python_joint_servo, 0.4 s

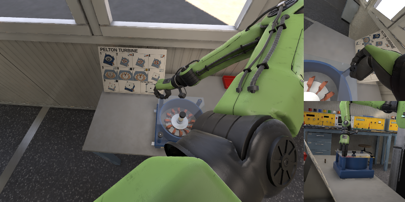R joints -51 106 119 -12 83, 391 -327 173, 2 -1 -100, 88 48 1, 16, tips 14 29 124, 24 60 124, 5 60 124, -10 43 56. Torso joints 749. Base. Head -37 57. Camera 104 -42 751, 43 -33 -84, -61 -80 0
arm.servo_j([-0.885, 1.853, 2.078, -0.212, 1.446])
arm.gripper.move(0.016)
arm.move_thumb(0.014, 0.029, 0.124)
arm.move_index(0.024, 0.060, 0.124)
arm.move_middle(0.005, 0.060, 0.124)
arm.move_ring(-0.010, 0.043, 0.056)
torso.move(0.749)
base.move(0.000, 0.000, 0.000)
head.move(-0.651, 1.001)

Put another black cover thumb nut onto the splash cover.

arm.servo_j([-0.900, 1.868, 2.168, -0.463, 1.699])
arm.gripper.move(0.002)
arm.move_thumb(0.017, 0.048, 0.117)
arm.move_index(0.022, 0.052, 0.122)
arm.move_middle(0.005, 0.050, 0.119)
